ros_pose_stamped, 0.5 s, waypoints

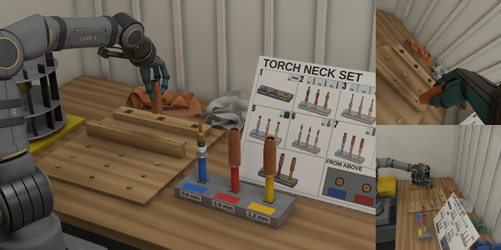R 529 7 195, 1 0 -100, 100 0 1, 19, tips 11 24 106, 19 56 106, 3 55 105. Base. Camera -610 -789 792, 76 47 -45, 51 -86 -5
pose: {position: {x: 0.5294, y: 0.0073, z: 0.1950}, orientation: {x: 0.708, y: 0.706, z: 0.002, w: 0.003}}
gripper: {position: 0.0189}
thumb: {thumb_x: 0.0113, thumb_y: 0.0243, thumb_z: 0.1060}
index: {index_x: 0.0194, index_y: 0.0565, index_z: 0.1060}
middle: {middle_x: 0.0026, middle_y: 0.0553, middle_z: 0.1054}
base: {forward: 0.0000, left: 0.0000, turn_left: 0.000}

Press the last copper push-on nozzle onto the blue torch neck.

pose: {position: {x: 0.4545, y: -0.1608, z: 0.2459}, orientation: {x: 0.709, y: 0.706, z: -0.002, w: 0.002}}
gripper: {position: 0.0041}
thumb: {thumb_x: 0.0121, thumb_y: 0.0414, thumb_z: 0.1017}
index: {index_x: 0.0183, index_y: 0.0489, index_z: 0.1041}
middle: {middle_x: 0.0031, middle_y: 0.0476, middle_z: 0.1025}
base: {forward: 0.0002, left: 0.0002, turn_left: 0.000}
